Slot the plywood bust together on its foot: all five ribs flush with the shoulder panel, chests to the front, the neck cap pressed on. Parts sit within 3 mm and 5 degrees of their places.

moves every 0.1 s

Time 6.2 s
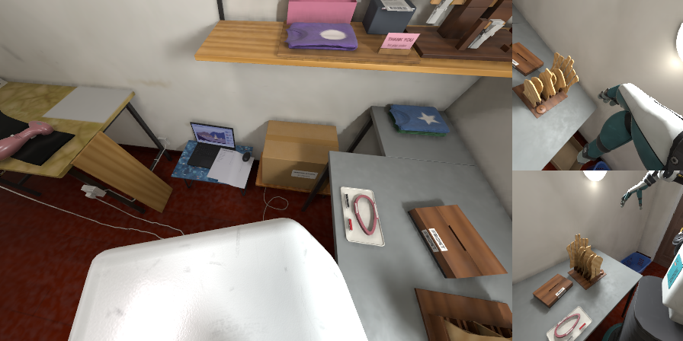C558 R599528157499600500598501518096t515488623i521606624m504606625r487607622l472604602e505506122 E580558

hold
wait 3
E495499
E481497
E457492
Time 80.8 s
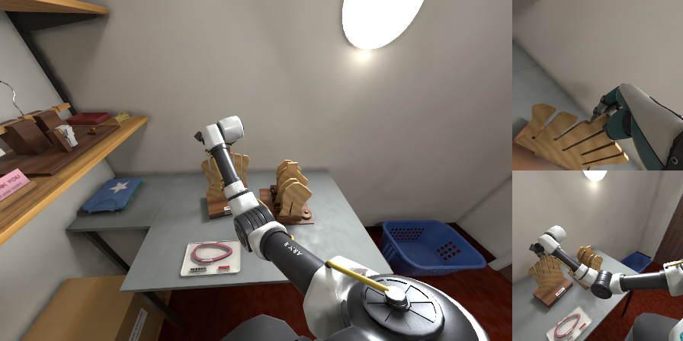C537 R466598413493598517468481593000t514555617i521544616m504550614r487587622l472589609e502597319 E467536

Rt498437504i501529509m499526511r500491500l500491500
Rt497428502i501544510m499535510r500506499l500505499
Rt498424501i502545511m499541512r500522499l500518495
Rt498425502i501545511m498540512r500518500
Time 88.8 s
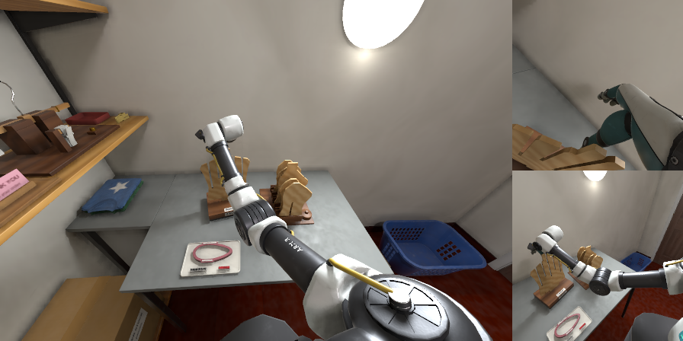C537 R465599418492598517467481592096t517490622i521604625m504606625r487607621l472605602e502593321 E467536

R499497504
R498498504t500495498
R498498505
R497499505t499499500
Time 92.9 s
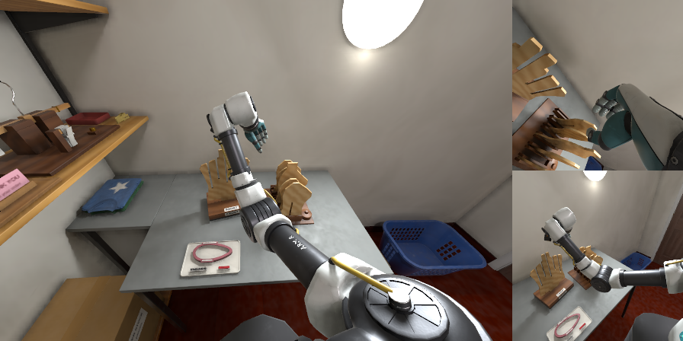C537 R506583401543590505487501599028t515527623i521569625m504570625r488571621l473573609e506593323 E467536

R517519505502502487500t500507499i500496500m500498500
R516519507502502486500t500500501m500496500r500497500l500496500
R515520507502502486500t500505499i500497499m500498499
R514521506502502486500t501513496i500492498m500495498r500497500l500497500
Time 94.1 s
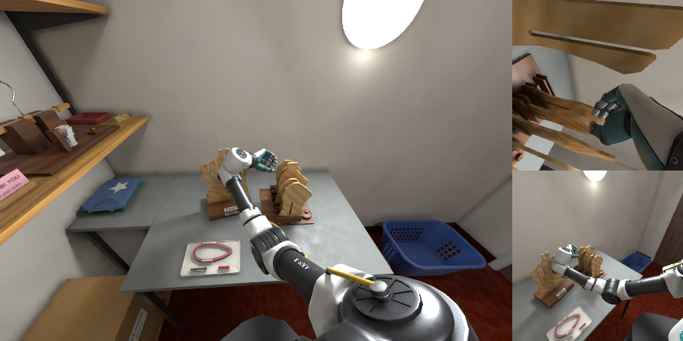C537 R521614406583555506492500600011t516537623i521561625m504564625r488563621l473566609e513611312 E467536

R503517499501499493500t499494502i500501501m500499501
R502511499500499495500t499495502m500498501
R501504499500500498500
hold
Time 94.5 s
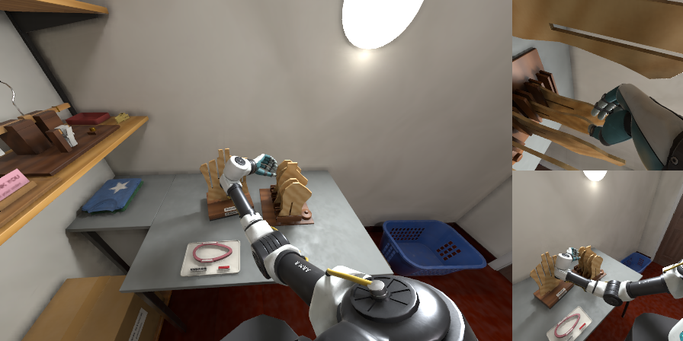C537 R522619407586550507492500600016t515532625i521562626m504563626r488563621l473566609e514613310 E467536

hold
R500498498
hold
R502500499
R506502501
R510503502501500500500
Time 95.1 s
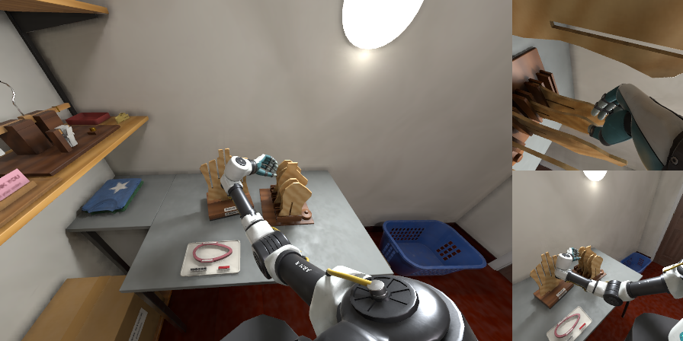C537 R523619407586550507492500600016t515532625i521562626m504563626r488563621l473566609e515613310 E467536

R512503501
R509502500
hold
hold
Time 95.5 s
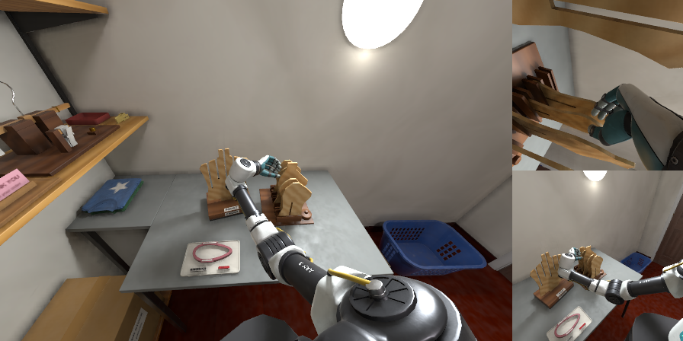C537 R527621408586550507492500600016t515532625i521562626m504563626r488563621l473566609e517614310 E467536

hold
R500498498
hold
R503500499
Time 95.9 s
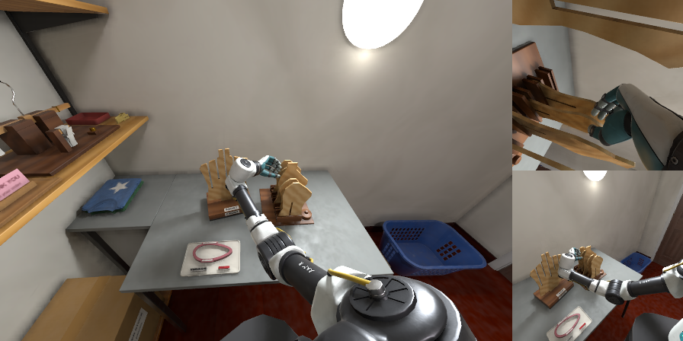C537 R527621408586550507492500600016t515532625i521562626m504563626r488563621l473566609e517615310 E467536

R506501500
R507502500
R507502499
R506502499500500499500
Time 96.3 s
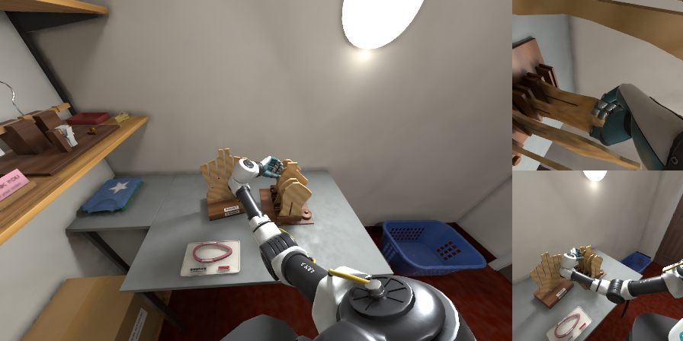C537 R530623408586550507492500600016t515532625i521562626m504563626r488563621l473566609e519615310 E467536

R506502499
R504500499
hold
hold
Rt500506500i500494500m500495500r500496500l500495500
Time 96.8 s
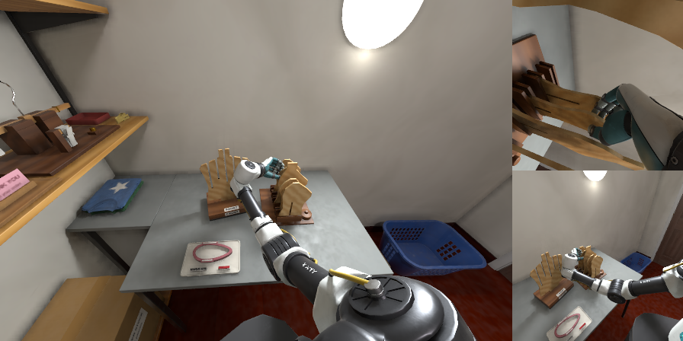C537 R531623408587549507492500600016t515532625i521562626m504562625r488563621l473566609e521616310 E467536

hold
Rt500506500i500494500m500494500r500496500l500495500
Rt500506500i500493500m500494500r500496500l500495500
Rt500506500i500494500m500494500r500496500l500495500
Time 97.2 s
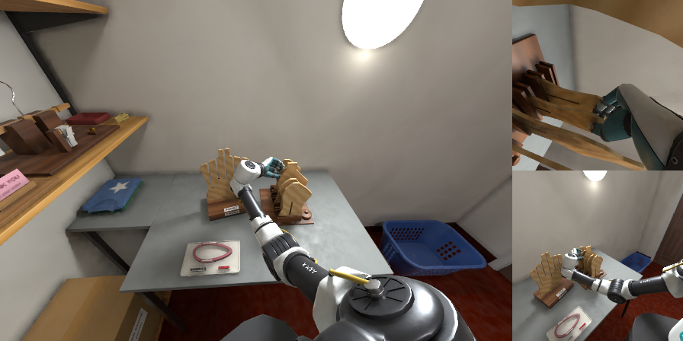C537 R531623408587549507492500600005t515537625i521557626m504557626r488559621l473560609e521616310 E467536

Rt501504499i500497499m500499499r500491500l500492500
Rt501511496i499495497m500498498
Rt502518493i499492496m500497497
Rt502520492i499492496r501497499
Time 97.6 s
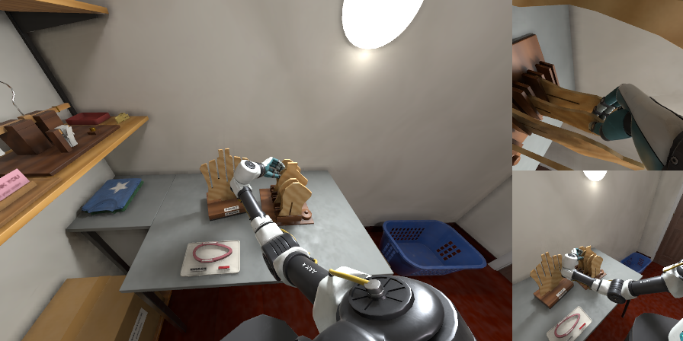C537 R531623408587549507492500600002t515538625i521554626m504554625r487553623l473552609e521616310 E467536

Rt502521492i499490496m500496498r501496498l500498500
hold
Rt502519493
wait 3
R500495499
R501491499
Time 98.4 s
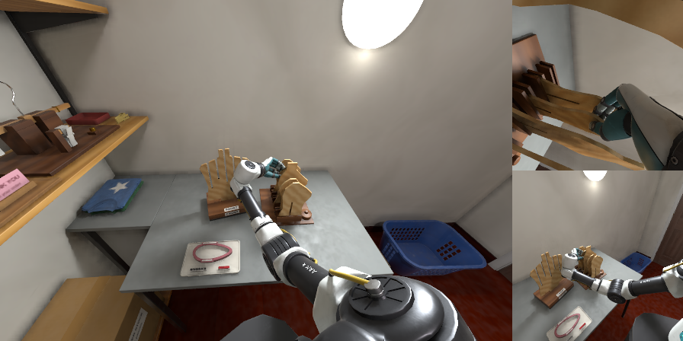C537 R531623408587549507492500600001t515538625i521554625m504554625r487554622l473550609e521616310 E467536

R500485499
R499481499
R499479499
R500478499
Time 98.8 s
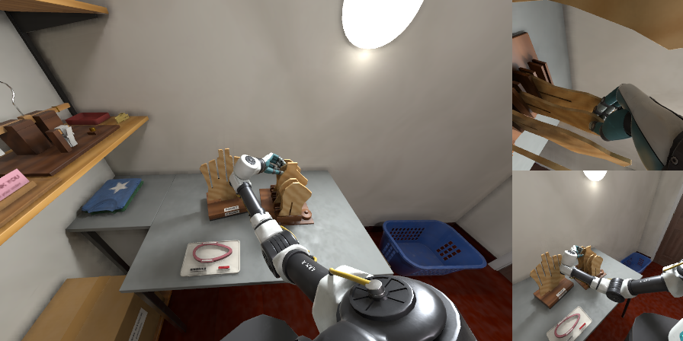C537 R531617408587549507492500600001t515538625i521554625m504555625r487554622l473550609e520614311 E467536

R500478499
R500479499
R500481498
R499484497500501500500
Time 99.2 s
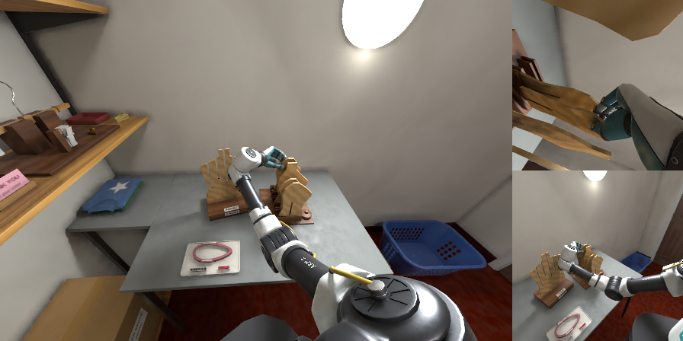C537 R531609408587549507492500600001t515538625i520555626m504554625r487552622l473550609e519612313 E467536

R499487498
R499490498t501519492m501497499
hold
hold
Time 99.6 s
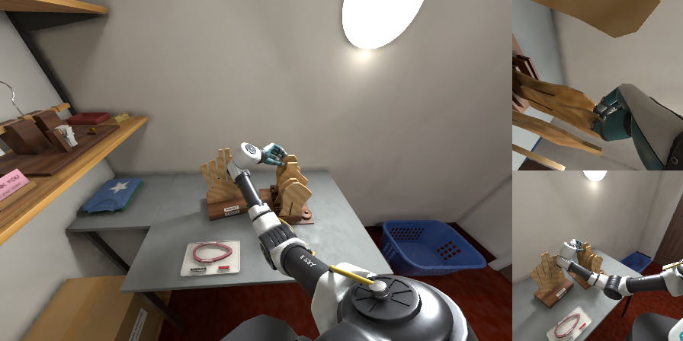C537 R531606408587550506493500600001t515539625i521555626m504554625r487552622l473550609e519611314 E467536

hold
hold
R499498499
R499494499500499500500
R498488498499499500500
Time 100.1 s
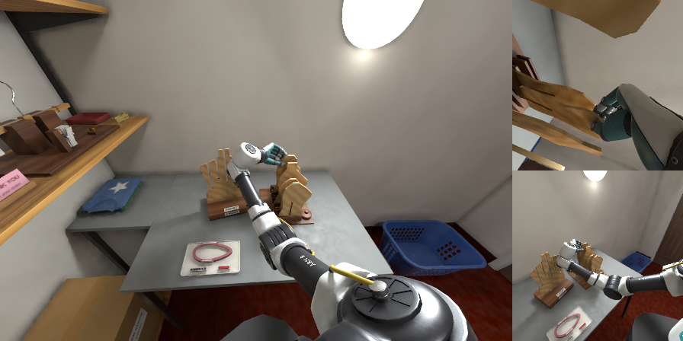C537 R531606408587550507492500600001t515539624i521555626m504554625r487552622l473550609e518611314 E467536

R498480497498499500500t500518493m500497499r501496498
R497472497498498500500
R497466497498497500500
R496464498498497500500
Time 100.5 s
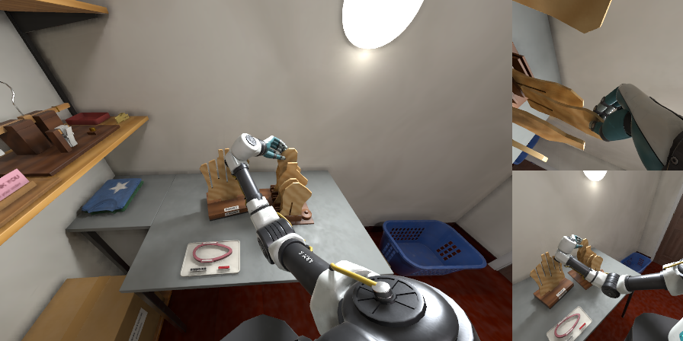C537 R530598408586550507490503599001t515539624i521555626m504554625r488552622l473550609e517607317 E467536

R495464498497497500500
R495464497497497500500
R495464495497497500500
R495464495498496500500
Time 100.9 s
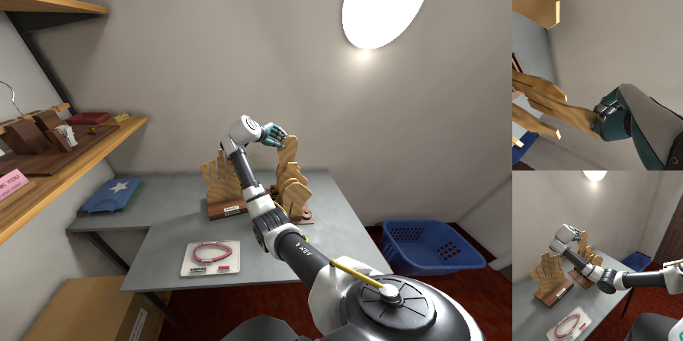C537 R528582407586550509485507599001t515539624i521555626m504554625r488552622l473550609e513600321 E467536

R494464495499494500500
R493466494499492500500
R492467492499490500500
R490469492500488500500
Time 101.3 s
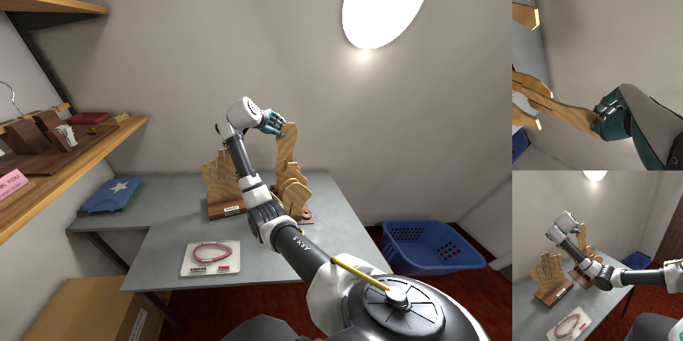C537 R526570406585551516476509597001t515539624i520555626m504554625r488552621l473550609e510595324 E467536

R489470492500487500500
R488470492500486500500
R487472491500487500500
R485476491500487500500
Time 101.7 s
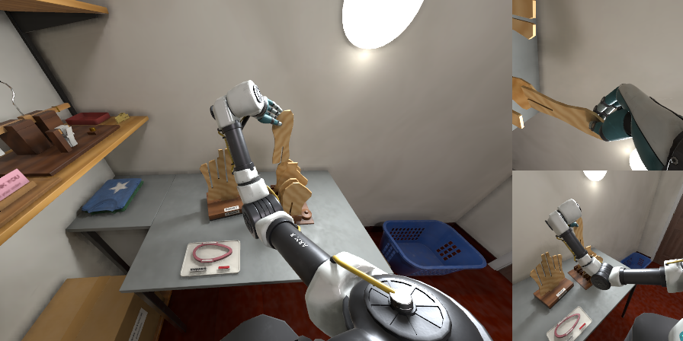C537 R521558404580551532458509590001t515539624i520555626m504554625r488552621l473550609e506591325 E467536

R481479490499487501500
R477483487499488501500
R474486485499488501500
R472492483499488501500t499518493r500497498
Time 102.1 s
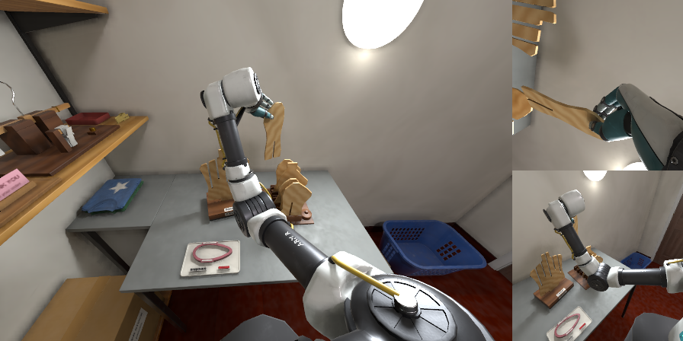C537 R511551400572552547441510580001t515539624i520555626m504554625r488552621l473550609e500588323 E467536

R472494482499489502500
R472496481498489502500
R471497482498489502500
R470497483498489502500
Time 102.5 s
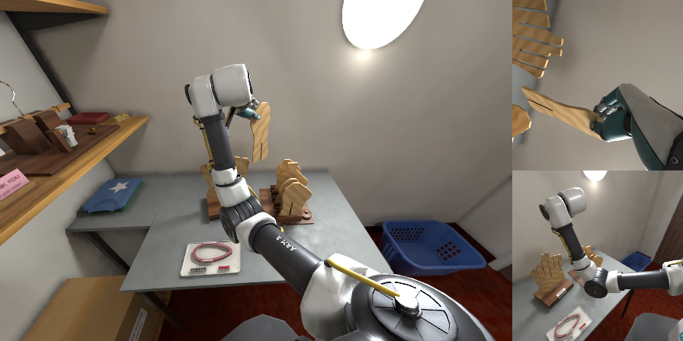C537 R501550394563554555430510570001t515539624i520555626m504554625r487552621l473550609e493587319 E467536

R470497483498489502500
R471497482499488502500
R471497482499488502500
R470496482498489502500
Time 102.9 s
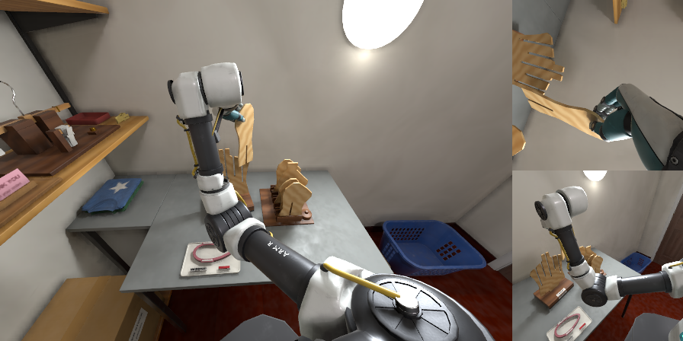C537 R487549387550557565418509556001t515539624i520555626m504554625r487552621l473550609e485586313 E467536

R470495482498489501500
R471496482498489501500
R472496483499488502500
R474495485499489502500
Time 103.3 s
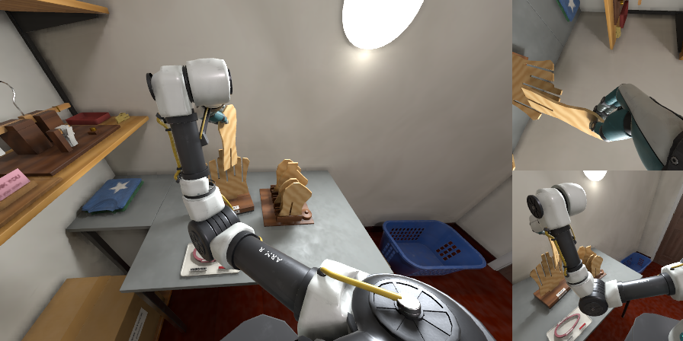C537 R474548381538560570409509542001t515539624i520555626m504554625r487552621l473550609e479584308 E467536

R476496487499488501500
R479497490500488501500
R483498494501487501500
R486499497501487500500
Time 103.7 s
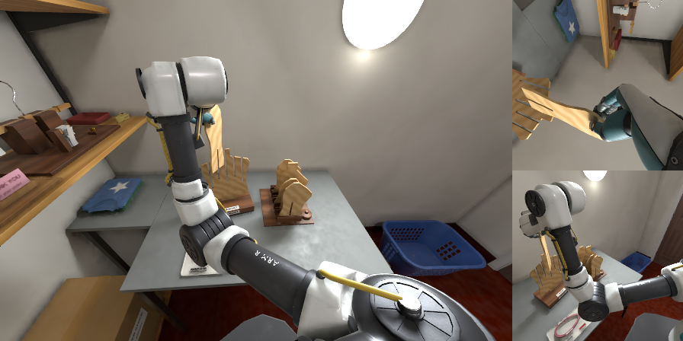C537 R465548377524561576404507525001t515539624i520555626m504554625r487552621l473550609e476583305 E467536

R488499500502487500500
R489499501502487500500
R490499502503486500500t498518493m500498500r501498499
R490499502503486500500
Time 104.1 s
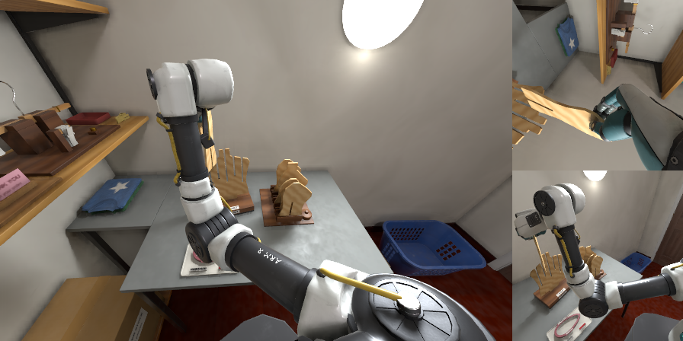C537 R459548378510558581400507507001t515539624i520555626m504554625r488552621l473550609e479585308 E467536

R491499503503486500500
R492499503502487500500
R493500504502487499500
R494501505503486500500
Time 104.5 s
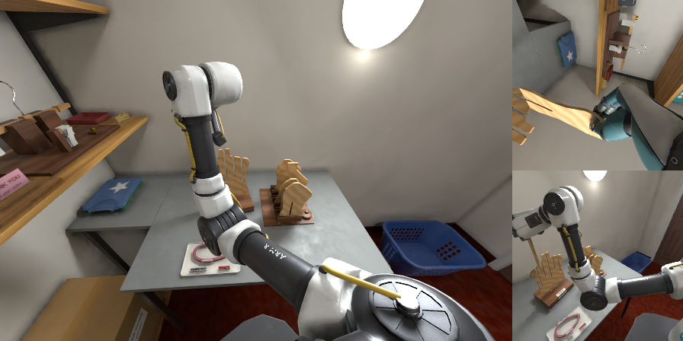C537 R455548380494556583401508488001t514539624i520555626m504555626r488553621l473550609e484586312 E467536

R495502506503486500500
R498503509504487500500
R500504510504488501500
R502505510504489501500
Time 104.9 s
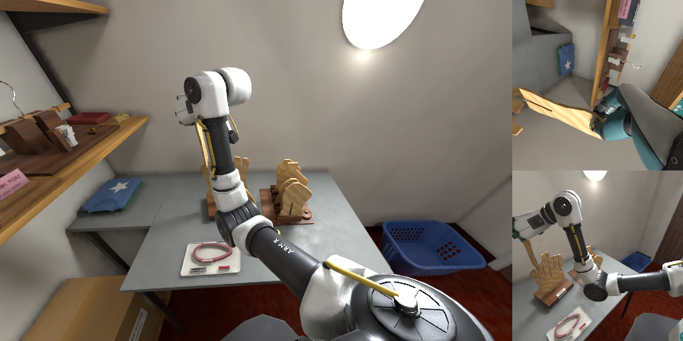C537 R454550384479551583405509470001t514539624i520555626m504555626r488553621l473550609e493588318 E467536

R503504508503491501500
R503502505502493501500
R501500502
R500499500
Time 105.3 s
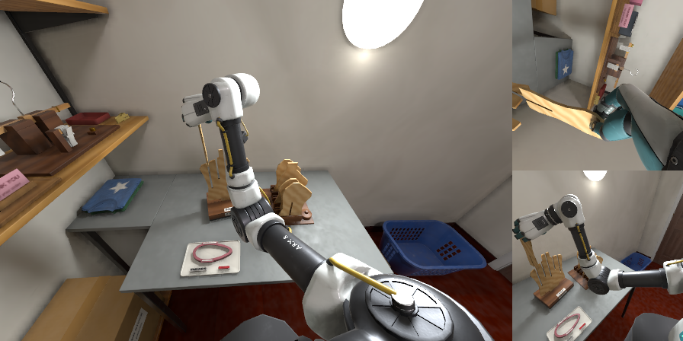C537 R454552387470549582408509461001t514539624i520555626m504555626r488553621l473550609e500590322 E467536

hold
Ri500489496m500497498
hold
hold
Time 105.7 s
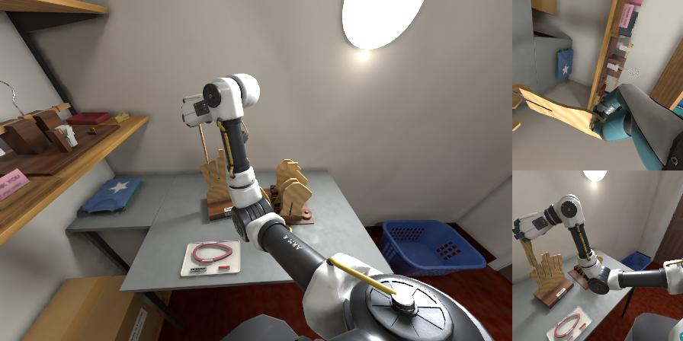C537 R454552388470549582408509461001t514539624i521555626m504554626r488553621l473550609e500590322 E467536

hold
R499499498
hold
hold
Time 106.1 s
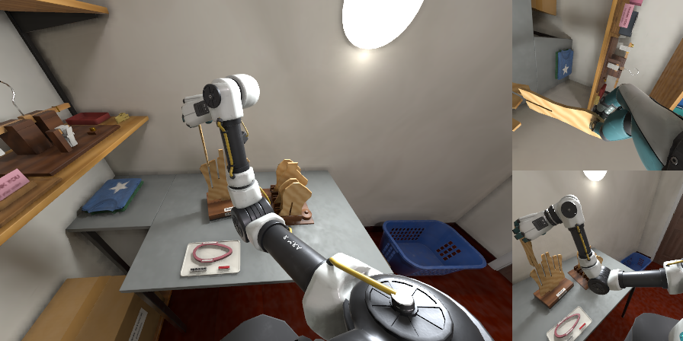C537 R454552388470549582408509461001t514539624i521555626m504555626r488553621l473550609e500591322 E467536

hold
R500500499
R501501499500500501500t500517494
R502502499
R501501499501500501500
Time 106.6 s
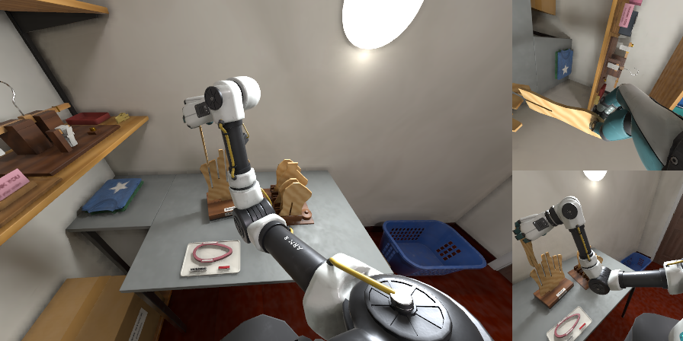C537 R455553388470549582408508461001t515539624i521555626m504554626r488553621l473550609e501592322 E467536

R500503498
R500505498
R500508498
R500510498
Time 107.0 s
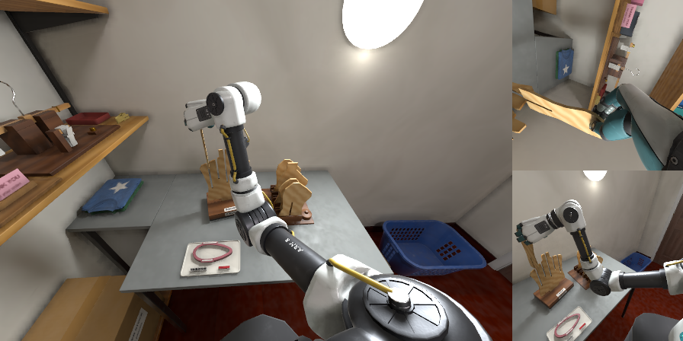C537 R455556388469548582408508461001t515539625i521555626m504554626r488553621l473550609e503594321 E467536

R500511499
R500512499
R499512498
R499512498
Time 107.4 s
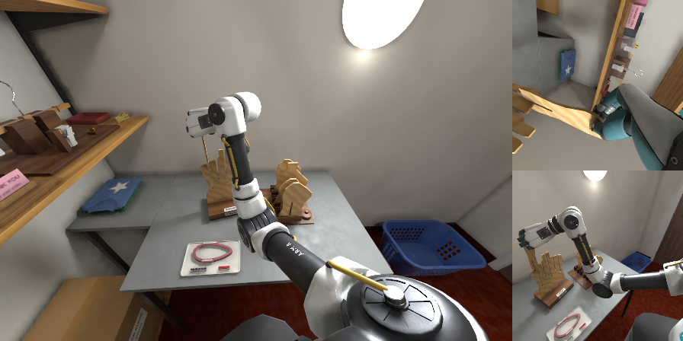C537 R455561388469548582408508461001t515539625i521555626m504554626r488553621l473550609e504598319 E467536

R499512498
R499511498500500500500
R500508499
R500505499
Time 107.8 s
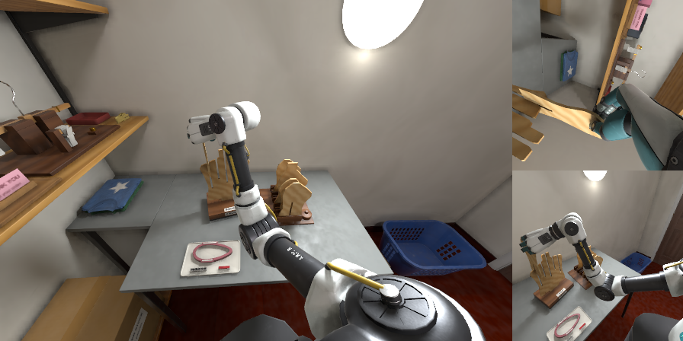C537 R455566388469548582408508461001t515539625i521555626m504555626r488553621l473550609e505602317 E467536

hold
R500500498
hold
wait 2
R500499498
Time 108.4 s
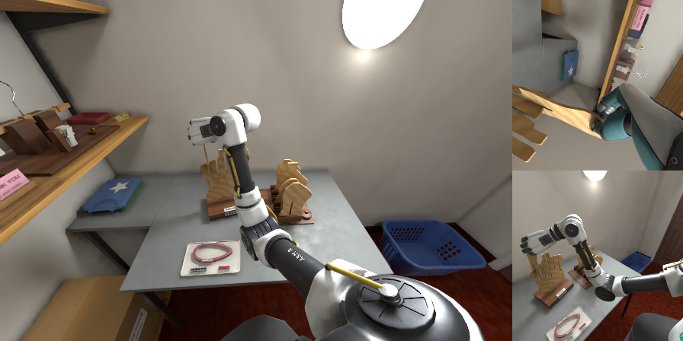C537 R455568388469548582408508461001t515539625i521555626m504554626r488553621l473550609e506603316 E467536

R500500498500501500500
R499501498
R498501498500501500500
R499504498
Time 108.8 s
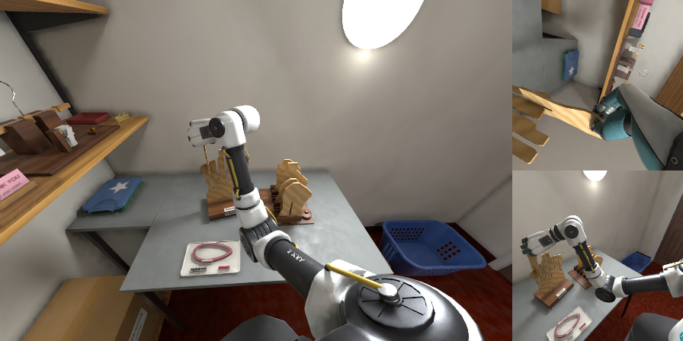C537 R455569388470548582408508462001t515539625i521555626m504555626r488553621l473550609e505603316 E467536

R499508499
R499513499
R499516499
R499517499
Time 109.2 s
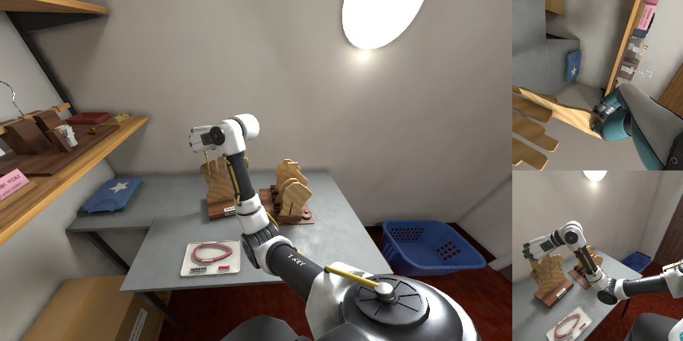C537 R455575388470548582408508462001t515539625i521555626m504555626r488553621l473550609e507607313 E467536

R500517498
R500516497
R500515497
R499515497
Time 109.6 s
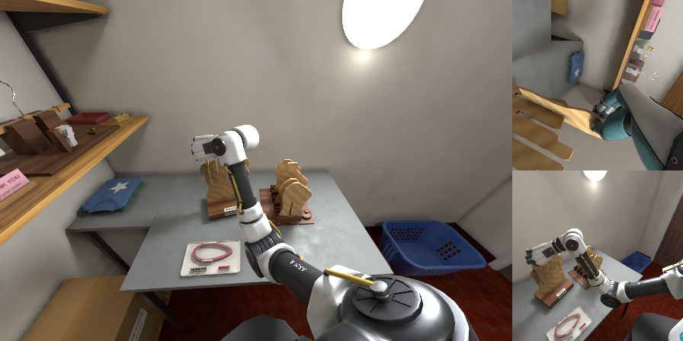C537 R455582388470548582408508462001t515539625i521555626m504554626r488553621l473550609e509611310 E467536

R499515497
R499513498
R500508498
R500504498
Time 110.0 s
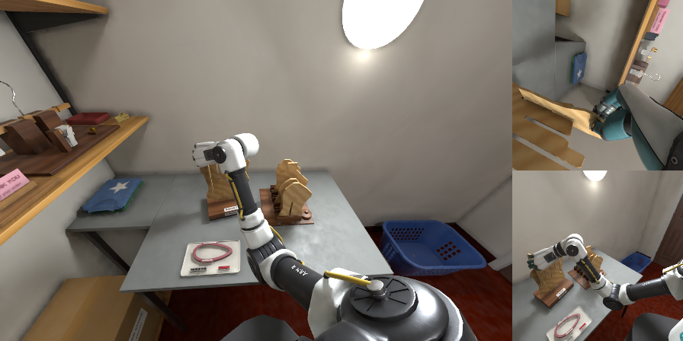C537 R455588388470548582408508462001t515539625i521555626m504555626r488553621l473550609e510614307 E467536

hold
hold
R499499500
R499500500
R499500501
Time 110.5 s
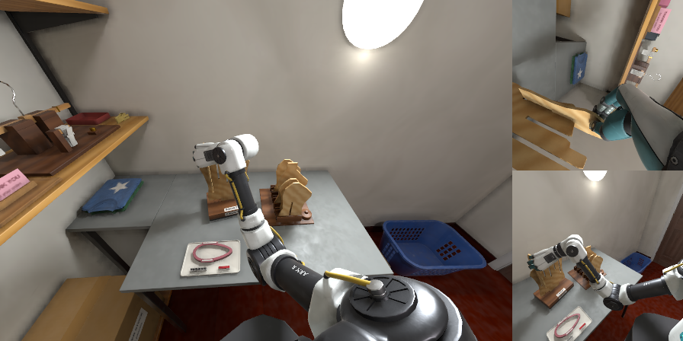C537 R455588388470548582408508462001t515539625i521555626m504555626r488553621l473550609e511615307 E467536

R499500500501501500500
R499500500
R499500500
R500500500t501517493m500496498r500498499
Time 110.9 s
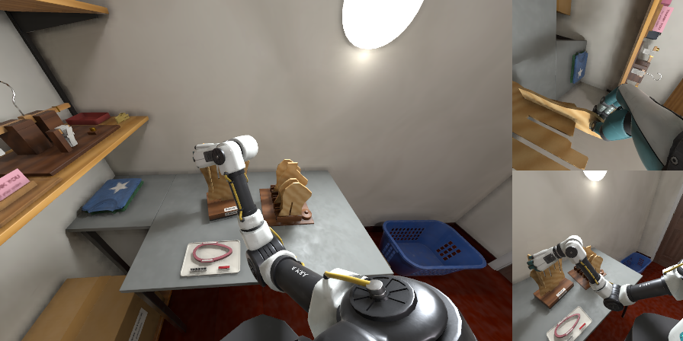C537 R454589389471548583407508463001t515539625i521555626m504555626r488553621l473550609e511615307 E467536

hold
hold
hold
R500499498
R500500498501499500500
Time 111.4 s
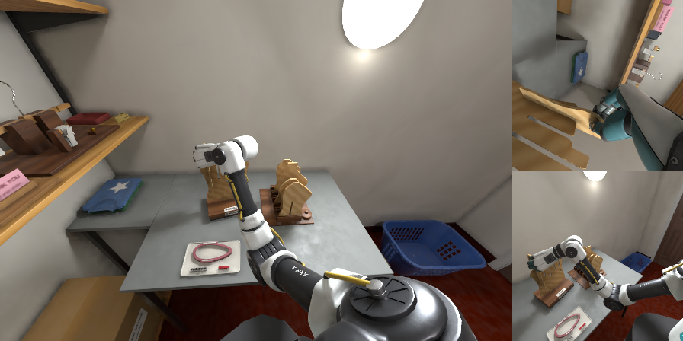C537 R454590389471548583407508463001t515539624i521555626m504554625r488553621l473550609e511615307 E467536

R501501497
R501501497
R500502498
R500502499
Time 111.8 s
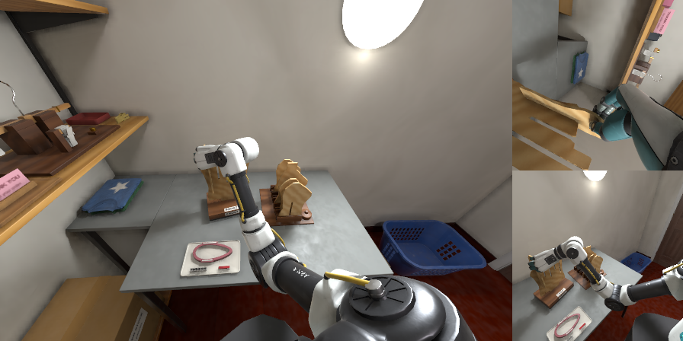C537 R455591389470547583408508462001t515539624i521555626m504554625r488553621l473550609e512616306 E467536

R500503500
R500504500
R500506500
R500506499
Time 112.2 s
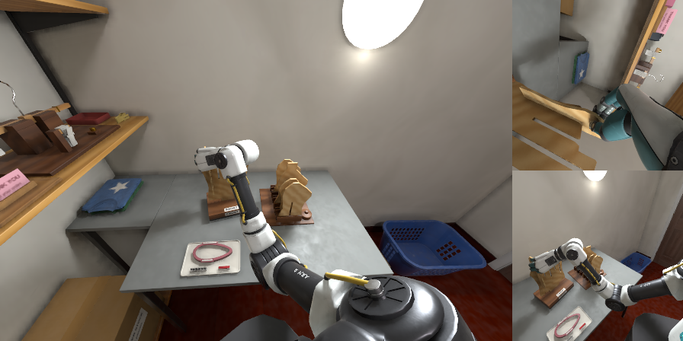C537 R455593389470547583408508462001t515539624i521555626m504554625r488553621l473550609e513617305 E467536

R500504498
R499502498
R499500498
hold
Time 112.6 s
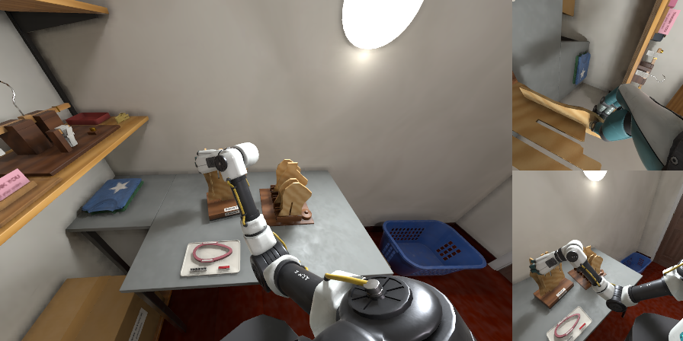C537 R455595389470547583408508462001t515539624i521555626m504554625r488553621l473550609e513618304 E467536

Rt499517494
hold
hold
R499502498
